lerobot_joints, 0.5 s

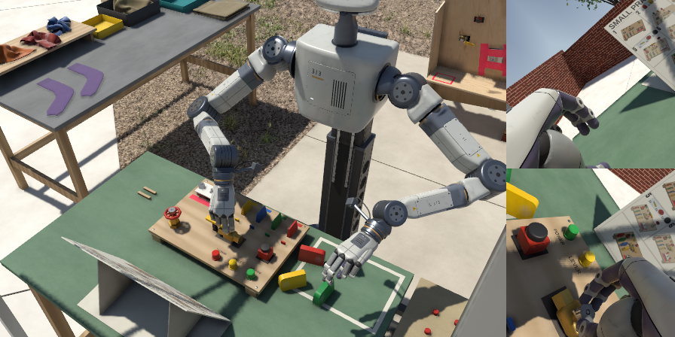R joints 42 37 -55 106 41 -66 23, 548 -105 941, 0 0 -100, 85 53 0, 14, tips 15 33 124, 24 62 125, 6 63 125, -10 40 63, -21 39 56. L joints 21 61 -36 114 18 -33 47, 590 274 1007, 48 -12 -87, -84 21 -50, 41, tips 15 -19 124, 24 -75 126, 7 -74 125, -10 -40 66, -22 -39 60. Torso joints 788. Base. Camera 1295 532 2013, -61 -44 -65, -57 82 -3
{"right_j1.pos": 42.2, "right_j2.pos": 37.2, "right_j3.pos": -54.7, "right_j4.pos": 106.0, "right_j5.pos": 41.3, "right_j6.pos": -66.4, "right_j7.pos": 23.4, "right_grip.pos": 15, "right_thumb_x.pos": 14.7, "right_thumb_y.pos": 33.4, "right_thumb_z.pos": 124.0, "right_index_x.pos": 23.8, "right_index_y.pos": 62.4, "right_index_z.pos": 125.1, "right_middle_x.pos": 6.4, "right_middle_y.pos": 62.8, "right_middle_z.pos": 125.2, "right_ring_x.pos": -9.5, "right_ring_y.pos": 40.0, "right_ring_z.pos": 62.5, "right_little_x.pos": -20.6, "right_little_y.pos": 39.1, "right_little_z.pos": 56.2, "left_j1.pos": 20.8, "left_j2.pos": 60.8, "left_j3.pos": -35.6, "left_j4.pos": 113.8, "left_j5.pos": 17.7, "left_j6.pos": -33.4, "left_j7.pos": 47.5, "left_grip.pos": 42, "left_thumb_x.pos": 15.3, "left_thumb_y.pos": -18.8, "left_thumb_z.pos": 124.5, "left_index_x.pos": 23.6, "left_index_y.pos": -74.6, "left_index_z.pos": 125.5, "left_middle_x.pos": 6.5, "left_middle_y.pos": -74.5, "left_middle_z.pos": 125.4, "left_ring_x.pos": -10.0, "left_ring_y.pos": -40.3, "left_ring_z.pos": 65.9, "left_little_x.pos": -21.7, "left_little_y.pos": -38.7, "left_little_z.pos": 59.9, "t1.pos": 788.3, "forward.pos": 0.0, "left.pos": 0.0, "turn_left.pos": 0.0}

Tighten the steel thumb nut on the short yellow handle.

{"right_j1.pos": 38.5, "right_j2.pos": 22.9, "right_j3.pos": -53.2, "right_j4.pos": 106.0, "right_j5.pos": 9.5, "right_j6.pos": -98.7, "right_j7.pos": 70.1, "right_grip.pos": 0, "right_thumb_x.pos": 18.0, "right_thumb_y.pos": 51.6, "right_thumb_z.pos": 117.9, "right_index_x.pos": 22.8, "right_index_y.pos": 55.2, "right_index_z.pos": 122.0, "right_middle_x.pos": 5.5, "right_middle_y.pos": 52.9, "right_middle_z.pos": 121.2, "right_ring_x.pos": -9.4, "right_ring_y.pos": 40.8, "right_ring_z.pos": 56.8, "right_little_x.pos": -20.9, "right_little_y.pos": 40.3, "right_little_z.pos": 52.1, "left_j1.pos": 20.8, "left_j2.pos": 60.7, "left_j3.pos": -35.6, "left_j4.pos": 113.8, "left_j5.pos": 17.6, "left_j6.pos": -33.5, "left_j7.pos": 47.5, "left_grip.pos": 42, "left_thumb_x.pos": 15.3, "left_thumb_y.pos": -18.5, "left_thumb_z.pos": 124.5, "left_index_x.pos": 23.5, "left_index_y.pos": -74.6, "left_index_z.pos": 125.5, "left_middle_x.pos": 6.5, "left_middle_y.pos": -74.5, "left_middle_z.pos": 125.4, "left_ring_x.pos": -10.1, "left_ring_y.pos": -40.4, "left_ring_z.pos": 65.6, "left_little_x.pos": -21.4, "left_little_y.pos": -38.7, "left_little_z.pos": 59.9, "t1.pos": 789.0, "forward.pos": 0.0, "left.pos": 0.0, "turn_left.pos": 0.0}
